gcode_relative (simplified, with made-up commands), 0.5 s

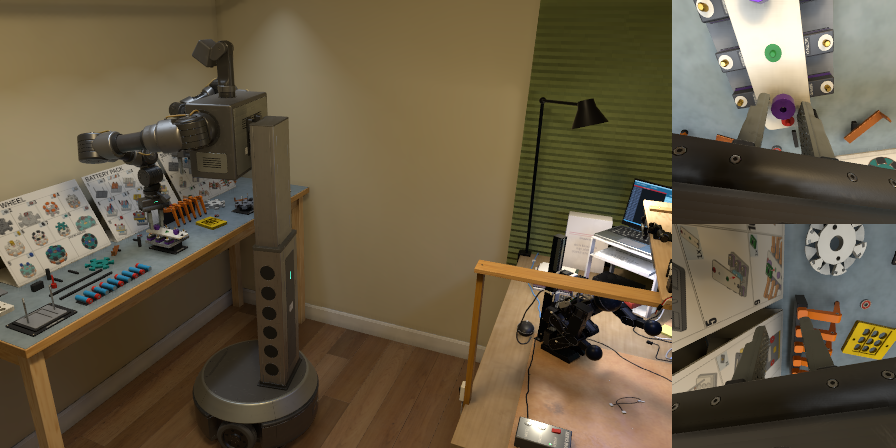R 455 -370 193, 0 0 -100, -100 -6 0, 34. L 364 77 93, 0 0 -100, 58 81 0, 32. Base. Camera -818 1913 900, 21 -91 -36, -97 -23 0

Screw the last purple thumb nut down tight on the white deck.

T2 G91 G1 X-0.1 Y0.5 Z0.0 A0.0 B0.0 C0.3 S0.0
